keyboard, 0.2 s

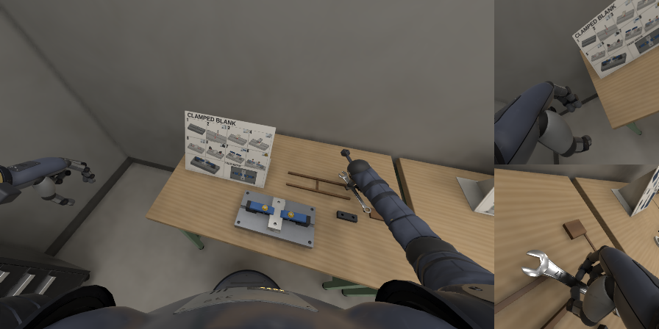R 483 726 396, -9 100 -2, 98 9 19, 5, tips 17 32 107, 18 59 108, 6 46 63, -10 43 56, -22 42 51. L -434 406 221, 0 100 0, -16 0 -99, 49, tips 15 -15 124, 24 -78 125, 6 -79 125, -10 -40 66, -21 -39 60. Base. Camera 771, 0 80 59, 100 0 0

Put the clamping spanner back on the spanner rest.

R> d34 f3 s1 e8 x5
